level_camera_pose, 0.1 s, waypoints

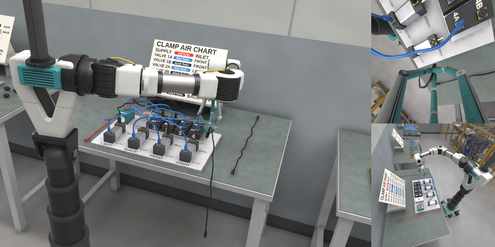R 142 820 1429, -6 97 -25, 96 12 24, 2, tips 0 -7 200, 6 0 198, -7 7 200. Base. Camera 1803, 2 48 87, 100 -5 0
R536705607494597475596512524002t500500500i500500500m500500500 B500500500

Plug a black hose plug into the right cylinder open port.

R530705612495598482597509524000t500509497i493499498m510492496
